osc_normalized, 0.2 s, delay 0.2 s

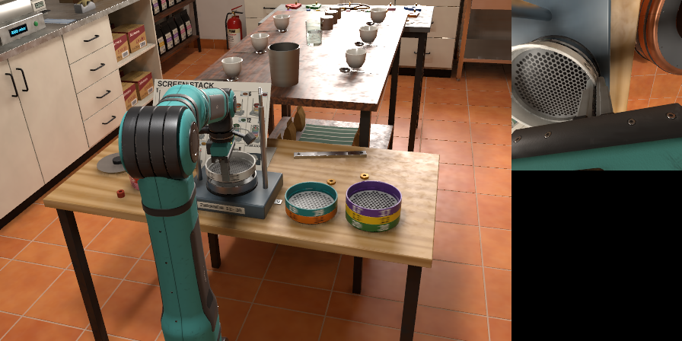R 459 295 118, 0 0 -100, -83 -56 0, 2. Base. Camera -422 -681 876, 62 61 -49, 67 -74 -6

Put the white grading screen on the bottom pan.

[0.001, 0.004, -0.039, 0.000, 0.000, 0.000, 1.00, 0.000, 0.000, 0.000]
